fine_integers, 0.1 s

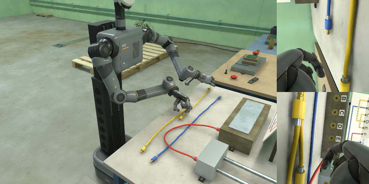R 515 -3 54, 34 -75 -56, 93 36 9, 17, tips 17 23 107, 26 69 109, 6 44 75, -13 40 67. L 510 470 53, 14 81 -57, -99 12 -7, 16, tips 18 -24 108, 26 -69 109, 6 -44 75, -13 -40 67. Base. Camera 974 -1032 795, -54 70 -48, 80 60 -2
51496,-345,5367,13058,18046,-5870,1670,1749,2331,10749,2600,6922,10888,560,4378,7508,-1310,4030,6697,50951,47004,5274,-15415,16746,7309,1630,1755,-2358,10783,2598,-6901,10894,560,-4375,7512,-1311,-4035,6688,0,0,0

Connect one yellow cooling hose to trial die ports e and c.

51544,-392,5053,13051,18050,-5867,1694,1755,2310,10756,2560,6940,10893,560,4380,7519,-1314,4030,6708,50969,47017,4951,-15411,16750,7313,1665,1761,-2339,10790,2659,-6937,10926,560,-4376,7523,-1313,-4038,6730,-6,0,-3
